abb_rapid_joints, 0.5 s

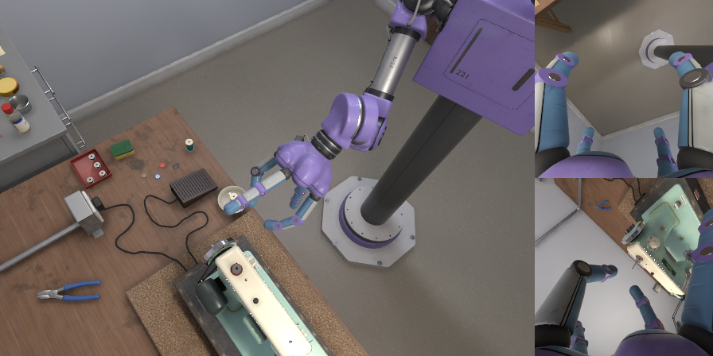R joints 42 -8 105 19 -120 -41, 751 -282 417, 73 -24 -64, 32 95 1, 39, tips 0 -29 179, 146 0 158, 0 30 179, -145 0 159. L joints 24 146 122 -64 105 -105, 329 363 560, 0 0 -100, 0 -100 0, 195, tips 0 110 179, 110 0 179, 0 -110 179, -110 0 179. Camera 1045 -140 1174, -43 -21 -88, -55 83 7
T_ROB_R: MoveAbsJ [41.6,-7.9,105.3,18.5,-119.7,-40.6], vmax, fine, tool0;
T_ROB_R: g_MoveTo 39.5;
T_ROB_R: Set_thumb [0.0,-29.5,178.7];
T_ROB_R: Set_index [145.9,0.0,157.7];
T_ROB_R: Set_middle [-0.4,29.6,178.6];
T_ROB_R: Set_ring [-144.6,0.0,158.9];
T_ROB_L: MoveAbsJ [24.2,145.7,122.4,-63.9,104.9,-105.4], vmax, fine, tool0;
T_ROB_L: g_MoveTo 195.4;
T_ROB_L: Set_thumb [0.0,109.8,178.8];
T_ROB_L: Set_index [109.9,0.0,178.8];
T_ROB_L: Set_middle [0.0,-109.9,178.8];
T_ROB_L: Set_ring [-109.9,0.0,178.8];

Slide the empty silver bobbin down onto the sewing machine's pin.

T_ROB_R: MoveAbsJ [41.6,-7.7,105.6,19.1,-120.6,-40.3], vmax, fine, tool0;
T_ROB_R: g_MoveTo 39.9;
T_ROB_R: Set_thumb [0.0,-29.4,178.7];
T_ROB_R: Set_index [145.9,0.0,157.5];
T_ROB_R: Set_middle [-0.4,30.5,178.8];
T_ROB_R: Set_ring [-146.5,0.0,157.8];
T_ROB_L: MoveAbsJ [24.2,145.8,122.4,-63.9,104.8,-105.5], vmax, fine, tool0;
